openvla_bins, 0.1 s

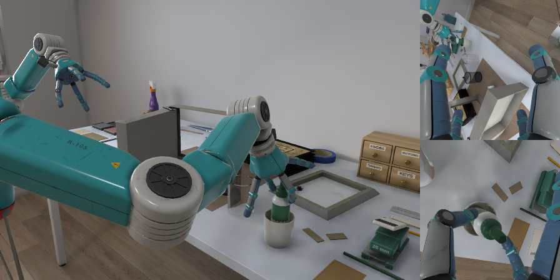R 163 120 740, 40 80 45, 42 27 -87, 49, tips 0 -31 123, 96 0 108, 0 32 123, -94 0 110. L -372 -136 957, 61 75 -25, -75 45 -48, 126, tips 0 73 123, 73 0 123, 0 -73 123, -73 0 123. Camera 464, 0 -96 -29

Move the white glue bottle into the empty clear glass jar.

129 128 128 128 128 128 83 128 130 128 128 128 128 128 128 128 128 128 128 128 128 128 128 128 128 255 128 128 128 128 128 128 128 128 128 128 128 128
